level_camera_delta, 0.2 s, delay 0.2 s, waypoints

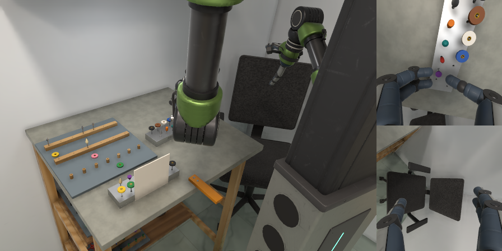R 360 369 1025, -16 65 74, -7 -76 65, 126, tips 0 -75 146, 12 74 147, -12 74 147. L 30 571 907, 0 100 0, -80 0 61, 21, tips 0 20 130, 12 -19 131, -12 -18 130. Base. Camera 629, 5 55 83, 100 -9 0

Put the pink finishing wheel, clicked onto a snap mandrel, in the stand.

R500500500501499500500t500500500i500500500m500500500 L421488445500473500502t500500500i500499501m500500500 B500500500
